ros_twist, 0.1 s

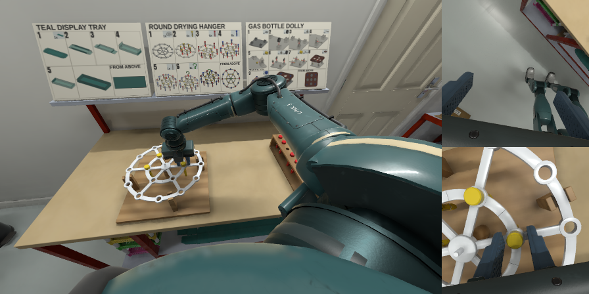R 529 -182 941, 18 -11 -98, -51 -86 0, 31. L 406 398 1162, 0 0 -100, 0 -100 0, 110. Base. Head -37 42. Camera 96 -51 1407, 59 -45 -67, -61 -79 0

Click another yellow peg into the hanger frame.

right_twist: {linear: {x: 0.001, y: -0.012, z: 0.079}, angular: {x: 0.00, y: 0.00, z: 0.00}}
right_gripper: {position: 0.031}
left_twist: {linear: {x: 0.000, y: 0.000, z: 0.000}, angular: {x: 0.00, y: 0.00, z: 0.00}}
left_gripper: {position: 0.110}
cmd_vel: {linear: {x: 0.000, y: 0.000}, angular: {z: 0.00}}
head: {pan: 0.00, tilt: 0.00}
